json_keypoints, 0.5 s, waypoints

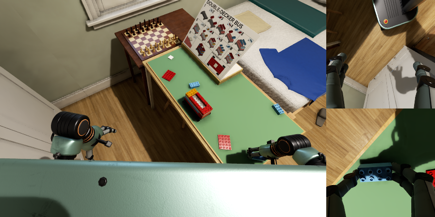R 256 -466 48, 0 0 -100, 17 99 0, 57, tips 0 -47 145, 12 27 146, -12 27 147. L 258 255 197, 0 0 -100, -93 36 0, 126, tips 0 75 145, 12 -74 147, -12 -74 147. Base. Camera 118 -3 817, 46 1 -89, 2 -100 0
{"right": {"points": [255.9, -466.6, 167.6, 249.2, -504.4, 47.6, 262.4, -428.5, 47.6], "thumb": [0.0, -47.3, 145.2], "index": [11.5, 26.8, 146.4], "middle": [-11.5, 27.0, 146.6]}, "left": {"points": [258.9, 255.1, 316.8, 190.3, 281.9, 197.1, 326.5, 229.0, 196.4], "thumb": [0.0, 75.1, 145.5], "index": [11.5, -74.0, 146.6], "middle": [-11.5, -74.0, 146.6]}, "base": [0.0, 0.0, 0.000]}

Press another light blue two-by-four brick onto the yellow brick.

{"right": {"points": [300.7, -417.1, 258.8, 298.5, -448.6, 138.8, 303.6, -385.4, 138.8], "thumb": [0.0, -12.3, 138.2], "index": [11.5, 0.8, 137.5], "middle": [-11.5, 1.0, 137.6]}, "left": {"points": [258.7, 255.2, 316.7, 190.2, 281.9, 197.1, 326.4, 229.0, 196.4]}, "base": [0.1, -0.1, 0.000]}
